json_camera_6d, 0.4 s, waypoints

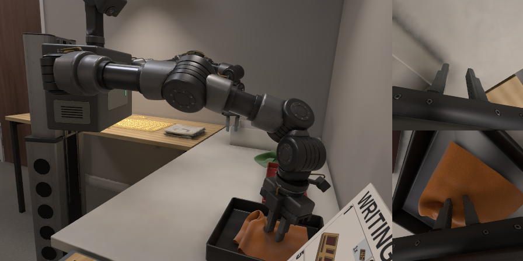R 186 239 614, -14 92 37, 45 40 -80, 21. L 187 -7 1365, -6 97 22, -97 -1 -22, 34. Base. Camera 1161, 5 -97 -22
{"right": {"position": [0.186, 0.239, 0.614], "rotation": [0.881, -0.058, 0.469, 0.451, 0.396, -0.800], "gripper": 0.021}, "left": {"position": [0.187, -0.007, 1.365], "rotation": [0.217, 0.223, -0.950, -0.974, -0.008, -0.225], "gripper": 0.034}, "base": [0.000, 0.000, 0.000]}

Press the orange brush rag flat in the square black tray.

{"right": {"position": [0.183, 0.236, 0.619], "rotation": [0.882, -0.058, 0.469, 0.451, 0.398, -0.799], "gripper": 0.031}, "left": {"position": [0.187, -0.007, 1.365], "rotation": [0.217, 0.223, -0.950, -0.974, -0.008, -0.225], "gripper": 0.034}, "base": [0.000, 0.000, 0.001]}
